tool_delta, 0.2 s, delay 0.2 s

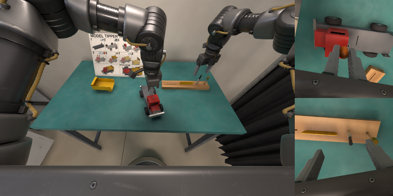R 349 399 525, 0 100 0, 96 0 27, 80. L 16 378 342, 0 100 0, -17 0 98, 17. Base. Head 0 52. Camera 532, 0 79 62, 100 0 0

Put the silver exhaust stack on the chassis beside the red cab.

R504515505500500500500 L487489502500500500483 B500500500
